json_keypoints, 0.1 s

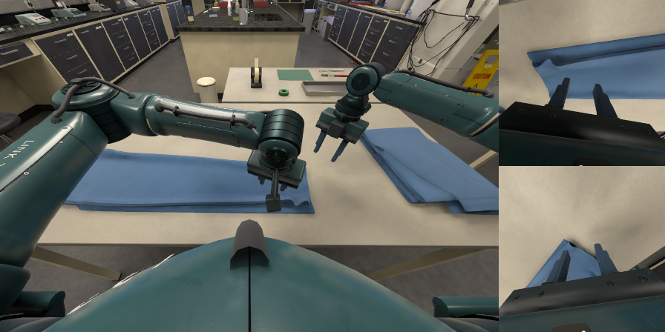R 479 -234 100, -8 10 -99, -68 -74 -2, 47. L 366 -61 98, 28 -7 -96, 36 93 4, 44. Base. Head 0 48. Camera 108 0 451, 67 0 -74, 0 -100 0
{"right": {"points": [488.0, -245.9, 219.4, 501.2, -209.3, 101.1, 456.1, -258.3, 99.7]}, "left": {"points": [332.3, -52.8, 212.6, 378.0, -31.0, 99.2, 354.6, -90.9, 96.5]}, "base": [0.0, 0.0, 0.000], "head": [0.001, 0.838]}

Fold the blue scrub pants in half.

{"right": {"points": [491.9, -236.7, 215.4, 499.3, -196.9, 97.6, 460.4, -251.0, 95.7]}, "left": {"points": [329.8, -76.5, 208.6, 374.0, -50.8, 95.4, 354.3, -112.0, 92.1]}, "base": [-0.2, 0.3, 0.000]}
